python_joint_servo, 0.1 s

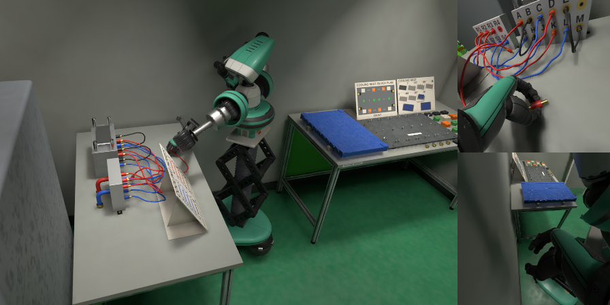R joints -13 139 30 137 -50 101 50, 250 -291 1140, 26 -42 -87, -94 -30 -13, 29, tips 15 25 124, 24 69 125, 6 68 125, -10 40 66, -21 39 59. L joints 51 56 -85 125 -162 108 -24, 387 254 867, 34 1 -94, -16 -98 -7, 14, tips 15 -32 124, 24 -60 125, 7 -61 125, -9 -40 59, -21 -39 53. Torso joints 321. Base. Camera -660 1737 2093, 33 -76 -56, -89 -45 8
right.servo_j([-0.230, 2.424, 0.524, 2.386, -0.872, 1.756, 0.881])
right.gripper.move(0.029)
right.move_thumb(0.015, 0.025, 0.124)
right.move_index(0.024, 0.069, 0.125)
right.move_middle(0.006, 0.068, 0.125)
right.move_ring(-0.010, 0.040, 0.066)
right.move_little(-0.021, 0.039, 0.059)
left.servo_j([0.885, 0.974, -1.485, 2.174, -2.821, 1.884, -0.426])
left.gripper.move(0.014)
left.move_thumb(0.015, -0.032, 0.124)
left.move_index(0.024, -0.060, 0.125)
left.move_middle(0.007, -0.061, 0.125)
left.move_ring(-0.009, -0.040, 0.059)
left.move_little(-0.021, -0.039, 0.053)
torso.move(0.321)
base.move(0.000, 0.000, 0.000)

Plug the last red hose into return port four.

right.move_middle(0.006, 0.069, 0.125)
right.move_ring(-0.010, 0.041, 0.066)
left.servo_j([0.886, 0.975, -1.483, 2.177, -2.819, 1.886, -0.428])
left.gripper.move(0.001)
left.move_thumb(0.016, -0.043, 0.121)
left.move_index(0.023, -0.054, 0.123)
left.move_middle(0.006, -0.055, 0.123)
left.move_ring(-0.010, -0.041, 0.057)
left.move_little(-0.021, -0.040, 0.052)
